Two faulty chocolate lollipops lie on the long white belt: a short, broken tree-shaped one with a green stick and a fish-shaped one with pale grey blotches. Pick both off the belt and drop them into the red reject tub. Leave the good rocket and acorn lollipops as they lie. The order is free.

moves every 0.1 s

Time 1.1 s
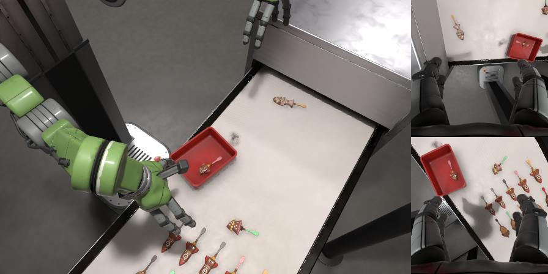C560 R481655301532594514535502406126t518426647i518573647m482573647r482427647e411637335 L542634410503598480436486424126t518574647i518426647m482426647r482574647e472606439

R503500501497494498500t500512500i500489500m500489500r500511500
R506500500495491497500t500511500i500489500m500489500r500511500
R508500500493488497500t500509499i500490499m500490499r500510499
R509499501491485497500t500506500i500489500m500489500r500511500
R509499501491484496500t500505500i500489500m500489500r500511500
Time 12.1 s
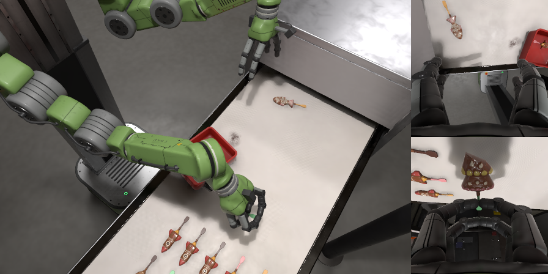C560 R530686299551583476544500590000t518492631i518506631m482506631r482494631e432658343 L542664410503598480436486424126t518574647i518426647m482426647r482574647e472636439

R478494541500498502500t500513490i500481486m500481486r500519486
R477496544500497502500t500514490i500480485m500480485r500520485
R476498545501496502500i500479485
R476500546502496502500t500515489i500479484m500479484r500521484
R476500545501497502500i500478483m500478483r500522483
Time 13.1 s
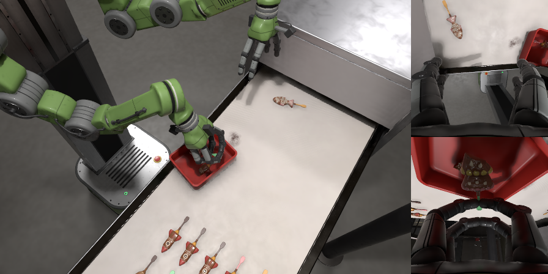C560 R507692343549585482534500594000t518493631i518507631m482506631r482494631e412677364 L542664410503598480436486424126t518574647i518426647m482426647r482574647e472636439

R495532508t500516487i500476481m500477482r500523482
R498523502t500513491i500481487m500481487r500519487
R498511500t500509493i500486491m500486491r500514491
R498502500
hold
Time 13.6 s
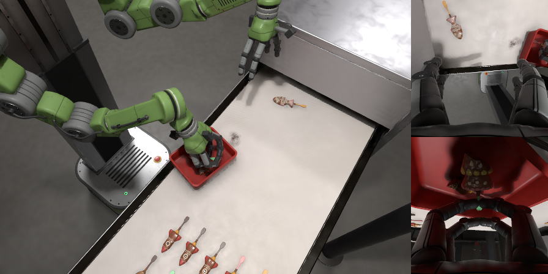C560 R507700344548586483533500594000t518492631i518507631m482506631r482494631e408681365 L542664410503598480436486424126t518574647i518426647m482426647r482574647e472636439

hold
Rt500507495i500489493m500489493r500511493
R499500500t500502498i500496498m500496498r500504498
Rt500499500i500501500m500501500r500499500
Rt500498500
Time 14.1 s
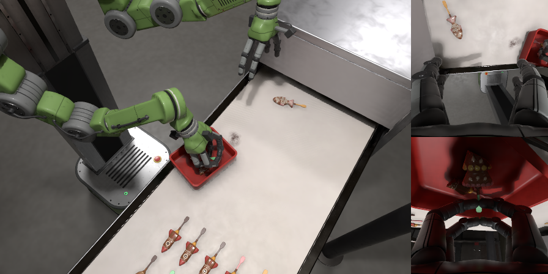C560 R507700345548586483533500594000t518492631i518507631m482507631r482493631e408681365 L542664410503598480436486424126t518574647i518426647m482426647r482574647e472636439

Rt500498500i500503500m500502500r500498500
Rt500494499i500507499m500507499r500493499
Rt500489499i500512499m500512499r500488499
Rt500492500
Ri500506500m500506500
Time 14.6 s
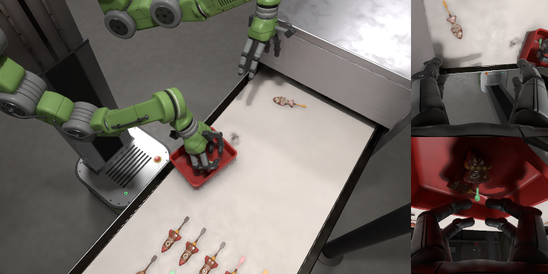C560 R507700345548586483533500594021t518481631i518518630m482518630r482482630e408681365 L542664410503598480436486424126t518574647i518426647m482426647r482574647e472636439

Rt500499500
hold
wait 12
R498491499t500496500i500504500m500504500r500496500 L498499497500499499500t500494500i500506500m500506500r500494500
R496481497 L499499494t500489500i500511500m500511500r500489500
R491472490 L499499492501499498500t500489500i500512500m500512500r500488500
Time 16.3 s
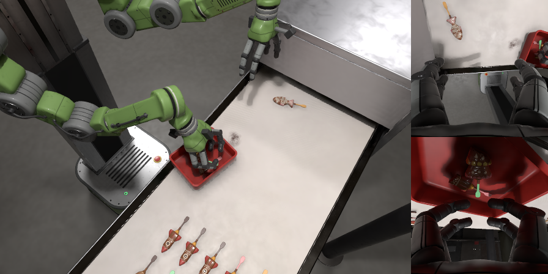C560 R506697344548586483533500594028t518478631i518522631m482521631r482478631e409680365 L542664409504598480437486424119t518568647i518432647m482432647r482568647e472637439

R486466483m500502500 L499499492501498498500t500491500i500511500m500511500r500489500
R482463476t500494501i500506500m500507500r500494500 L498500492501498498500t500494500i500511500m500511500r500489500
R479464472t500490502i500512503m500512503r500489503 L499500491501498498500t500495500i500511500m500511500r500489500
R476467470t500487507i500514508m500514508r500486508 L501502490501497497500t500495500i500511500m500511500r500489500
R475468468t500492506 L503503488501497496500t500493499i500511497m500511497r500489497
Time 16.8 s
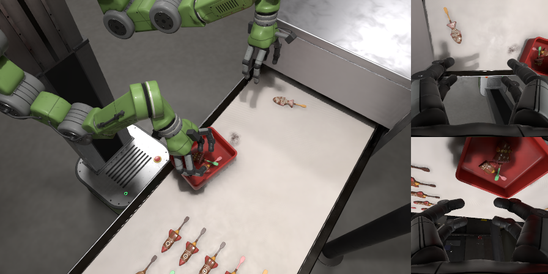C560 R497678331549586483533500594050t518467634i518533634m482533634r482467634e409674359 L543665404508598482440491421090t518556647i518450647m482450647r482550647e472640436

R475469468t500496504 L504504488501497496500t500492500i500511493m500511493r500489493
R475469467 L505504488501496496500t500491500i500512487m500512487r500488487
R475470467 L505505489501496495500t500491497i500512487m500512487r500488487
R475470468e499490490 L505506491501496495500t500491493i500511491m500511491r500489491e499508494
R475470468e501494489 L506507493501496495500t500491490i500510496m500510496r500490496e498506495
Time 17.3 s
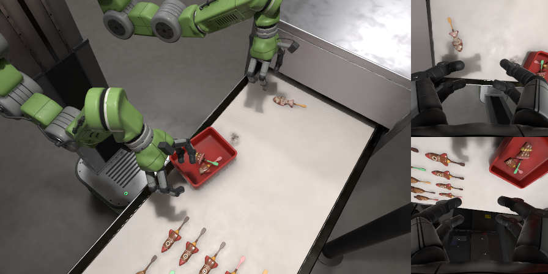C560 R484661314549585483533500594059t518463638i518538639m482538639r482462639e408666350 L547668398517597485445497416056t518541643i518470632m482470632r482530632e473644432

R475469468t500499501e502493487 L507508496501496495500t500489487i500507499m500507499r500493499e499507496
R477470469 L508509497501496495500t500489491
R478473472 L508509497502496495500t500492495
R482479479 L508509497501496495500t500494499
R488485486 L508508499501496494500t500495500
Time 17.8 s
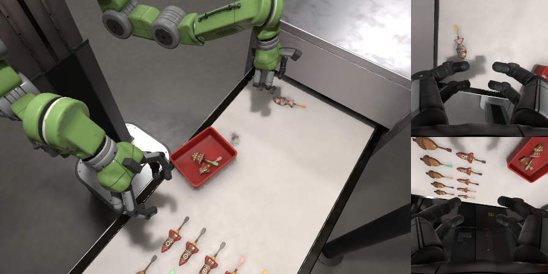C560 R472647298548586483533499594060t518462639i518538639m482538639r482462639e405653341 L552674396526596489452503412034t518526631i518477631m482477631r482523631e473649430

R494492493 L508509500501496494500t500499500i500507497m500507497r500493497
L508509500501496495500t500498500i500501500m500501500r500499500
L508509501500496495500i500499500m500499500r500501500
L508509502500496494500i500497501m500497501r500503501
R498499501 L508509502501495494500
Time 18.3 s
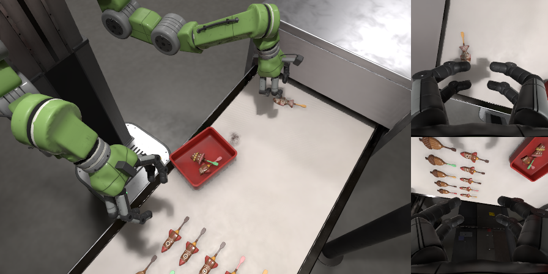C560 R471645297548586483533500594060t518462639i518538639m482538639r482462639e404651340 L557679396536593493459509409029t518523631i518478630m482478630r482522630e472655430

L508509502501495495500
L508509502500496495500
L508510502500497494500
L508510503500496494500
L508510503500496495500
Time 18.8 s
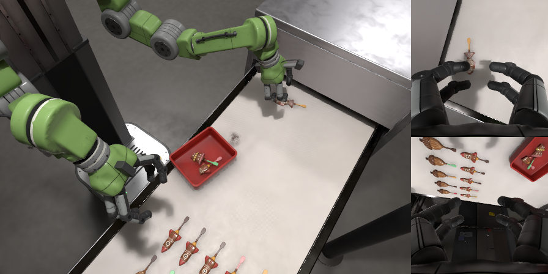C560 R471645297548586483533500594060t518462639i518538639m482538639r482462639e404651340 L563685397545589497468513406029t518523631i518477630m482477630r482523630e471660430

L509509503500496495500
L509509504501496495500
L508510504501497495500
L508509504500497494500
L508509505500497494500
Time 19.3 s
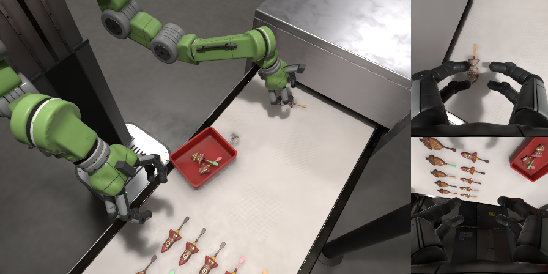C560 R471645297548586483533500594060t518462639i518538639m482538639r482462639e404651340 L569690399553585501476516404029t518523631i518477630m482477630r482523630e470664430

L508509504500497495500
L507508503500497496500
L505506503500498497500
L504505503500499498500
L503504503499499498500
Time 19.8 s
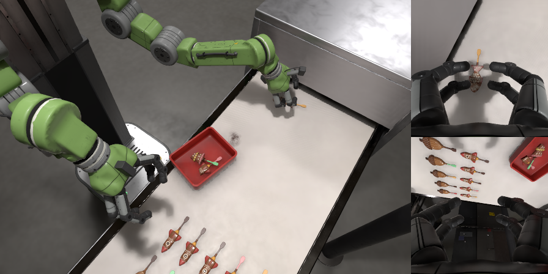C560 R471645297548586483533500594060t518462639i518538639m482538639r482462639e404651340 L573694400558581503481518403029t518523631i518477630m482477630r482523630e470667430

L503504503499499498500
L503504502500499498500
L502502502500499498500
hold
hold
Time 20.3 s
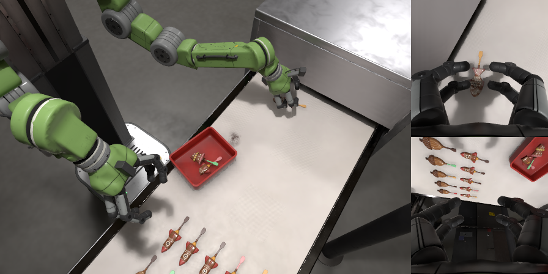C560 R471645297548586483533500594060t518462639i518538639m482538639r482462639e404651340 L574696401560580504483517403029t518523631i518477630m482477630r482523630e469668431

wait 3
L498498500
hold
hold
L499499501
hold
L500500501t500496499i500502500m500502500r500498500
L507502501t500494499i500505500m500505500r500495500
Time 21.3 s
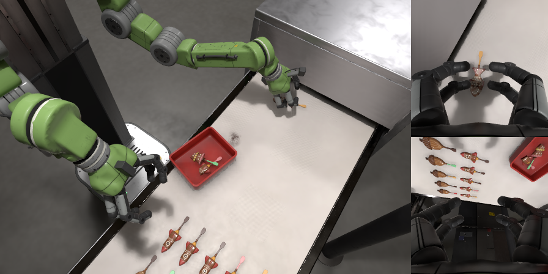C560 R470645297548586483533500594060t518462639i518538639m482538639r482462639e404651340 L575696401560580504483517403026t518521631i518478630m482478630r482522630e469668431

L515506501500499500500
L525511501500498500500t500497500i500505500m500505500r500495500
L530517500t500501500i500503499m500503499r500497499
L521519500t500495497i500510495m500510495r500490495
L507520501t500501500i500501500m500501500r500499500
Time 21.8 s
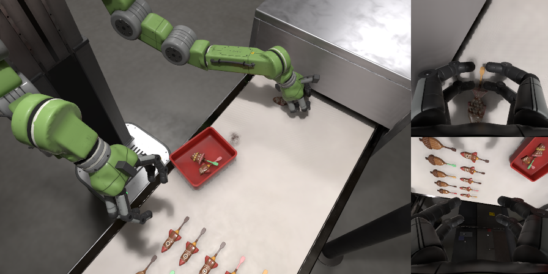C560 R471645296548586483533500594060t518462639i518538639m482538639r482462639e404651340 L587705401560580505485518403011t518515629i518487628m482487628r482513628e479664428

L500516501500500499500t500497499i500506498m500506498r500494498
L498512501t500501502i500496503m500496503r500504503
L498506500
Lr500505503
Lr500506504
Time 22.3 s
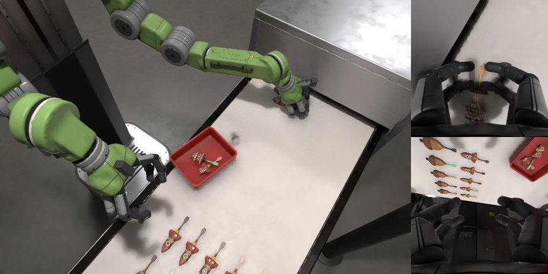C560 R470645297548586483533500594060t518462639i518538639m482538639r482462639e404651340 L587708401561579505485517403015t518516630i518484630m482484630r482512628e478666429

Lr500507504
Lt500496500i500503500m500503500r500502503
L499502501t500494500i500505500m500505500r500498503
L499501501i500505500m500505500
L499500501t500496500i500505500m500505500r500497502
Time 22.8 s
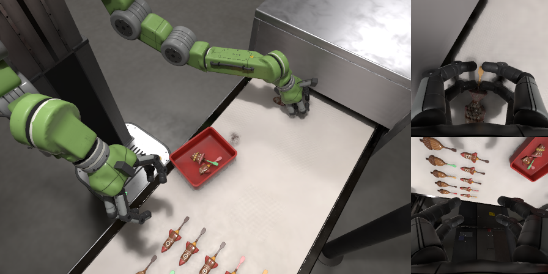C560 R470645296548586483533500594060t518462639i518538639m482538639r482462639e404651340 L587708401560580505485517403005t518510631i518489631m482489631r482510630e478665429

Lt500497500i500505500m500505500r500496501
Lt500496500i500505500m500505500r500496501
Lt500496500i500505500m500505500r500496501
Lt500500499i500502498m500503498r500498499
Lt500495495i500510493m500511492r500490493
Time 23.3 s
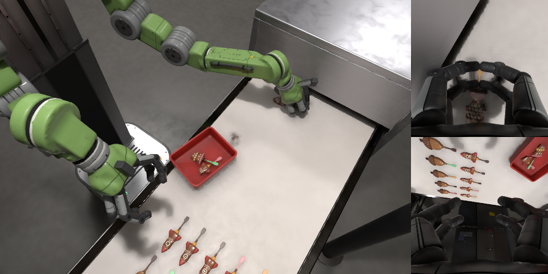C560 R470645297548586483533500594060t518462639i518538639m482538639r482462639e404651340 L587708401560580505485518403000t518507630i518494630m482492631r482507631e478665429

Lt500489491i500518486m500519485r500482486
Lt500485488i500523482m500525479r500476480
Lt500486489
L499500501i500521483
L499495501
L499487501
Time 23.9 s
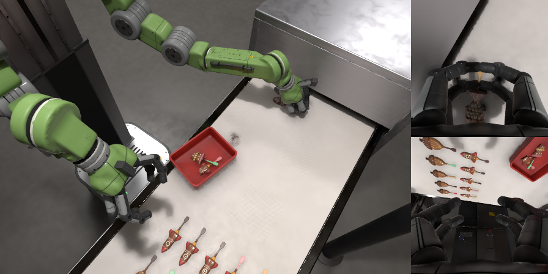C560 R471645297548586483533500594060t518462639i518538639m482538639r482462639e404651340 L587707402560580505485518403000t518505629i518495629m482492631r482507630e478665429

L499476500
L499468500
L499462500
L499460500
L499468500
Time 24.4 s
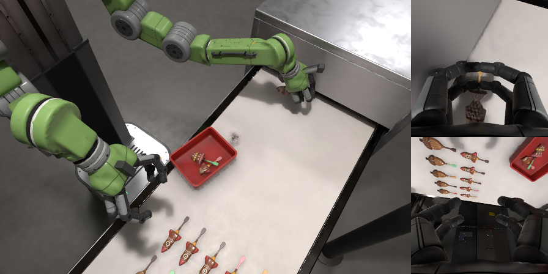C560 R470645297548586483533500594060t518462639i518538639m482538639r482462639e404651340 L587690401561579505485518403000t518505629i518495629m482492631r482507630e480660428

L499478500
L499488501
hold
hold
hold
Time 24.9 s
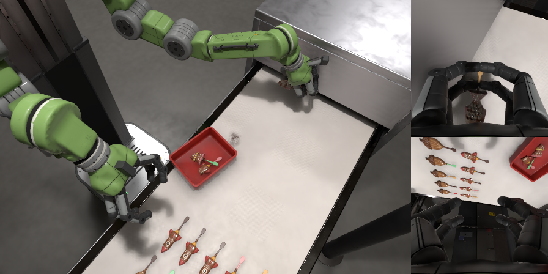C560 R471645297548586483533500594060t518462639i518538639m482538639r482462639e404651340 L587685402560580505485518403000t518505629i518495629m482492631r482507630e481657427

L493499495500502501500
L485499488501505503500
L476499481502508505500
L469499476503511506500
L466498474503514507500
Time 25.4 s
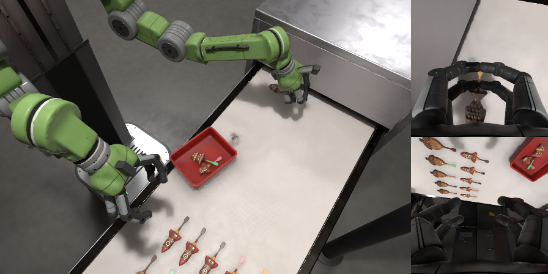C560 R471645297548586483533500594060t518462639i518538639m482538639r482462639e404651340 L576684392555584500470519407000t518505629i518495629m482492631r482507630e477658426

L466499473503515508500
L467499473503516508500
L468500474502516508500
L469499475502517508500
L469499476501517507500e495498494
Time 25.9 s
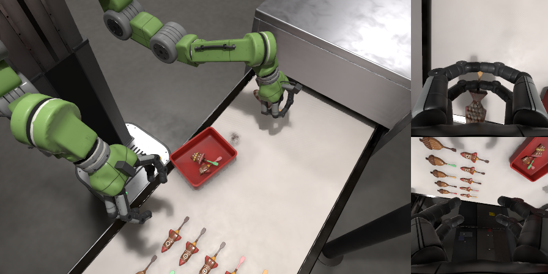C560 R471645297548586483533500594060t518462639i518538639m482538639r482462639e404651340 L558684377541590489441518421000t518505629i518495629m482492631r482507630e472657423

L469499476501517506500e495499494
L470499476500517506500e496498494
L471500476500517506500e497498495
L471500477499518506500
L470499477498518505500
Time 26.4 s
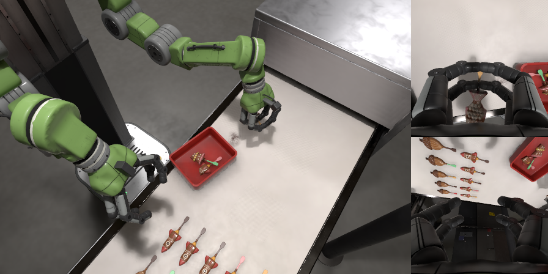C560 R470645296548586483533500594060t518462639i518538639m482538639r482462639e404651340 L541684364527594478417511445000t518505629i518495629m482492631r482507630e468657421

L470499478498517505500
L468499479498517504500
L467499479497518504500
L466500480497518503500
L465500479496517503500
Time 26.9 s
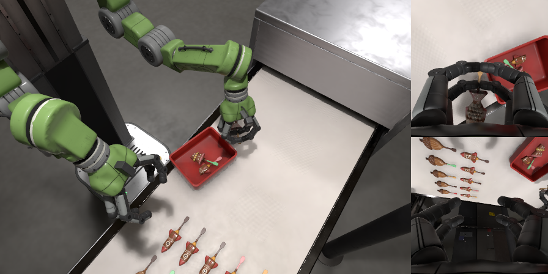C560 R470645296548586483533500594060t518462639i518538639m482538639r482462639e404651340 L523685352512594467403504475000t518505629i518495629m482492631r482507630e463657420

L464500479495517503500
L463500478495517502500
L462502477495516502500e491507497
Re501499499 L463506478495515502500e491511497
L471520483496511501500
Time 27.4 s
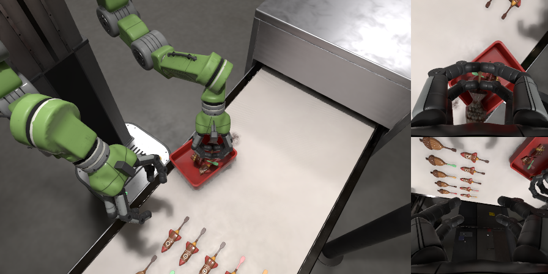C560 R470645296548586483533500594060t518462639i518538639m482538639r482462639e404651340 L503687339498590457400500504000t518505629i518495629m482492631r482507630e457660419

L481532489498505500500
L491531496499502500500
L497523500
L499511502
L499503502
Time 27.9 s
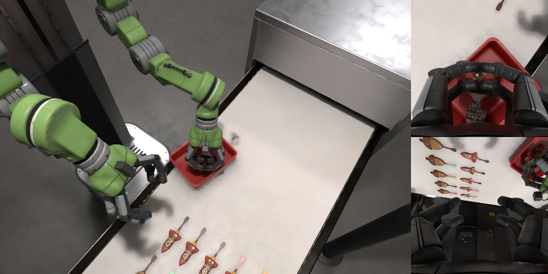C560 R471645296548586483533500594060t518462639i518538639m482538639r482462639e404651340 L499699337497590457400500507000t518505629i518495629m482492631r482507630e454667420

hold
hold
Lt500489492i500518486m500522482r500478483
Lt500498497i500506494m500510491r500490492
Lt500510502i500491500m500495498r500506498
Lt500513502i500485502m500489500r500512500
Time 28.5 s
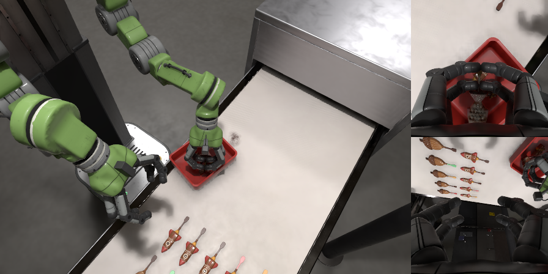C560 R470645296548586483533500594060t518462639i518538639m482538639r482462639e404651340 L499699337497590457400500507003t518511629i518492628m482491629r482509628e454667421

Lm500487501r500514501
Li500492502m500492502r500509502
Lr500503501
hold
L499495501t500504500i500496500m500497500r500503500
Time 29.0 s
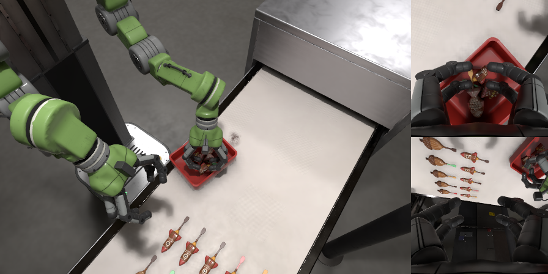C560 R470645296548586483533500594060t518462639i518538639m482538639r482462639e404651340 L499699337497590457400500507022t518519630i518481630m482481631r482520631e454667420

L499487501m500496500
L499476502
L497465505
L495458507t500504500i500496500m500496500r500504500
L495456508t500509500i500490500m500491500r500509500
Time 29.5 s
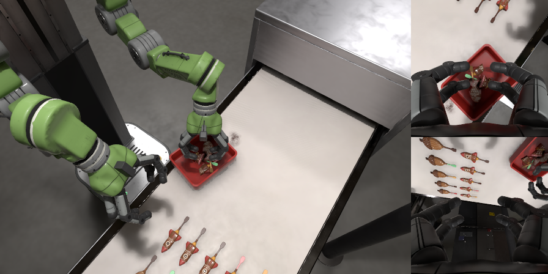C560 R470645296548586483533500594060t518462639i518538639m482538639r482462639e404651340 L498682339497590456400500507033t518525630i518476630m482475631r482525631e454661420

L495462508t500512506i500485508m500486507r500514508
L496472507t500511508m500489508r500512508
L497483505i500493506m500493506
hold
L499498501t500501501
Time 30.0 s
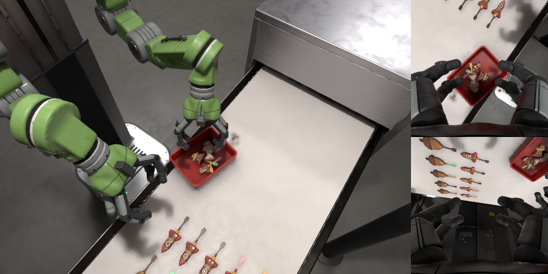C560 R470645296548586483533500594060t518462639i518538639m482538639r482462639e404651340 L497672341497590457400500507060t518538638i518462638m482462639r482538638e455654420

hold
hold
hold
hold
hold
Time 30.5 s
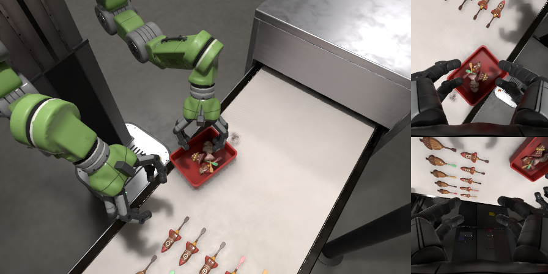C560 R470645296548586483533500594060t518462639i518538639m482538639r482462639e404651340 L497672341497590457400500507061t518538639i518462639m482462639r482538639e455654420

hold
hold
hold
hold
hold
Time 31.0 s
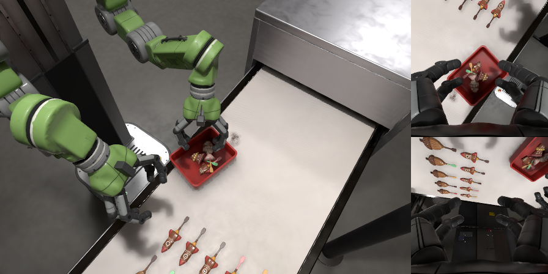C560 R470645296548586483533500594060t518462639i518538639m482538639r482462639e404651340 L497672341497590457400500507061t518538639i518462639m482462639r482538639e455654420

done
